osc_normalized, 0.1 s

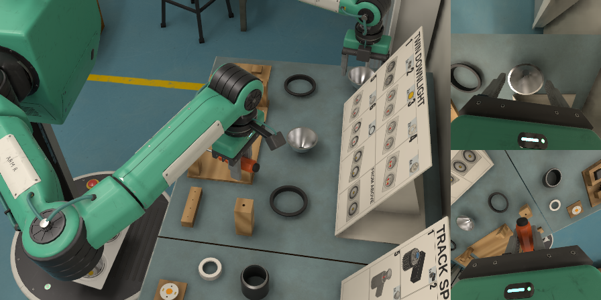R 574 -249 1011, -1 1 -100, -39 -92 0, 24. L 807 249 853, 0 0 -100, 98 -17 0, 87. Base. Camera 738 -957 1868, -18 65 -74, 98 19 -6

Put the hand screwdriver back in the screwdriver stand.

[0.000, 0.000, 0.000, 0.000, 0.000, 0.000, 1.00, 0.000, 0.000, 0.000, 0.000, 0.000, 0.000, -0.57, 0.000, 0.000, 0.000]
